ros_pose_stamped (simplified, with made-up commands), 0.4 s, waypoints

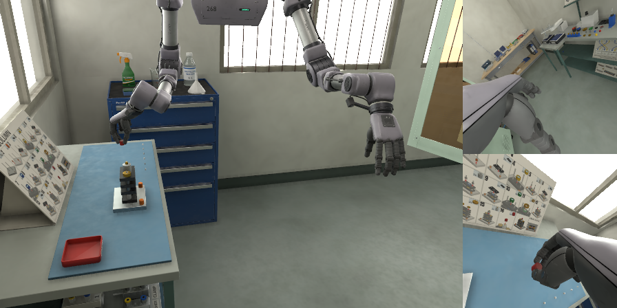R 237 -397 168, -1 0 -100, -38 -93 1, 10, tips 15 35 124, 22 61 125, 5 60 125, -12 43 56, -28 40 51. L 592 425 269, 0 0 -100, -100 0 0, 96, tips 15 12 123, 26 -105 124, 5 -106 125, -16 -106 122, -40 -102 103. Base. Camera 1528 0 703, -91 2 -41, 0 100 3
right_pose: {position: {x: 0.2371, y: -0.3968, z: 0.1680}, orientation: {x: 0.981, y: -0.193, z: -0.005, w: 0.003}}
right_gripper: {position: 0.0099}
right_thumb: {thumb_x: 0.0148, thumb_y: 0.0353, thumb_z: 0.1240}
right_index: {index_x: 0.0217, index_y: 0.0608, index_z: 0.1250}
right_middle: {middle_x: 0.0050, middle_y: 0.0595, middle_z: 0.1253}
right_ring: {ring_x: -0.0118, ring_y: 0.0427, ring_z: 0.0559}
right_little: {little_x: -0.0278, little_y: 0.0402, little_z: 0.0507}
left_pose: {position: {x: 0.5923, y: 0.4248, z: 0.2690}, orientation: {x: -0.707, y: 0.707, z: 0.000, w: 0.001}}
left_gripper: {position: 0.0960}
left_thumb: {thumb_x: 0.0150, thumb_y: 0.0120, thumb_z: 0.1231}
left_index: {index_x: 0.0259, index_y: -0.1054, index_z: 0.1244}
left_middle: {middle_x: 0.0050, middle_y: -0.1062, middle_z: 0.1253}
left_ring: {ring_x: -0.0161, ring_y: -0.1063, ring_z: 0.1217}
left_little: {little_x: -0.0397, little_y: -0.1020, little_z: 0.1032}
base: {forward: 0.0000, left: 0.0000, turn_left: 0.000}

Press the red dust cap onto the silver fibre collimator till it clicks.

right_pose: {position: {x: 0.3572, y: -0.3543, z: 0.2049}, orientation: {x: 0.978, y: -0.208, z: -0.006, w: 0.003}}
right_gripper: {position: 0.0000}
right_thumb: {thumb_x: 0.0159, thumb_y: 0.0498, thumb_z: 0.1190}
right_index: {index_x: 0.0206, index_y: 0.0534, index_z: 0.1228}
right_middle: {middle_x: 0.0050, middle_y: 0.0515, middle_z: 0.1211}
right_ring: {ring_x: -0.0115, ring_y: 0.0419, ring_z: 0.0564}
right_little: {little_x: -0.0275, little_y: 0.0399, little_z: 0.0508}
left_pose: {position: {x: 0.5925, y: 0.4247, z: 0.2690}, orientation: {x: -0.707, y: 0.707, z: 0.000, w: 0.000}}
base: {forward: 0.0002, left: 0.0000, turn_left: 0.000}
